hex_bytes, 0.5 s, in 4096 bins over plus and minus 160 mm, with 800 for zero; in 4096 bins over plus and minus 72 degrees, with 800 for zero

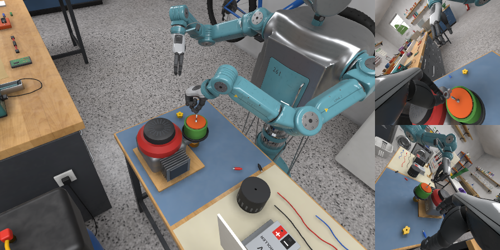R -12 591 916, -1 99 -10, -7 -10 -99, 76, tips 15 1 125, 21 93 126, 4 93 126. L 53 611 662, 0 100 0, 81 0 -59, 0, tips 15 -42 124, 16 -55 125, 7 -45 63. Base. Camera 846, 3 72 69, 100 -4 0

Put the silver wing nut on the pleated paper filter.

80080080080080080034B80080080080080080080080080080B7FD838800800800FF9800800800800800800800800800800800800
